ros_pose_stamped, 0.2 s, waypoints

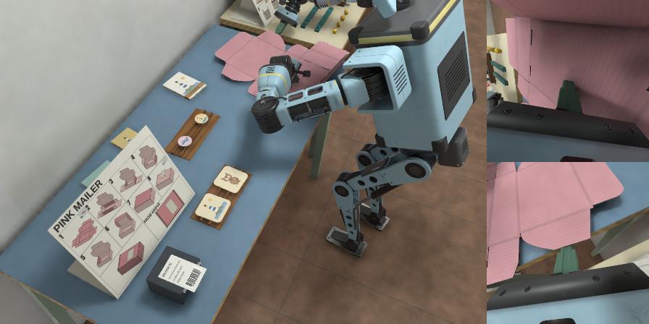R 673 -179 819, 12 72 -68, 99 -9 7, 0. L 435 30 815, -1 -64 -77, -1 77 -64, 0. Base. Camera -254 1346 2041, 38 -52 -77, -81 -59 0
right_pose: {position: {x: 0.6725, y: -0.1791, z: 0.8194}, orientation: {x: -0.667, y: -0.630, z: -0.315, w: 0.242}}
right_gripper: {position: 0.0000}
left_pose: {position: {x: 0.4348, y: 0.0304, z: 0.8154}, orientation: {x: 0.003, y: -0.940, z: 0.341, w: 0.004}}
left_gripper: {position: 0.0000}
base: {forward: 0.0000, left: 0.0000, turn_left: 0.000}

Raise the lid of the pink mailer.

right_pose: {position: {x: 0.6707, y: -0.1681, z: 0.8444}, orientation: {x: -0.640, y: -0.603, z: -0.369, w: 0.301}}
left_pose: {position: {x: 0.4360, y: 0.0297, z: 0.8033}, orientation: {x: 0.004, y: -0.943, z: 0.332, w: 0.005}}
base: {forward: 0.0002, left: 0.0000, turn_left: 0.000}
